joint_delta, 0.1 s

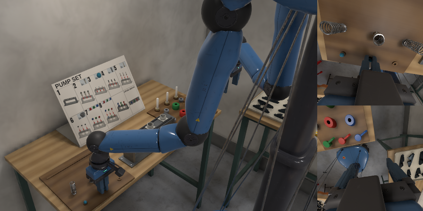R joints 31 -15 122 0 -107 -31, 300 -350 981, 0 0 -100, 0 -100 0, 94. L joints 31 2 77 0 -78 -31, 383 396 825, 1 0 -100, 0 -100 0, 10. Torso joints 845. Base. Camera -261 859 1710, 53 -64 -55, -76 -65 2

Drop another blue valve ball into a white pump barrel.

R501500500500500500500 L500493534500473500498 B500500500
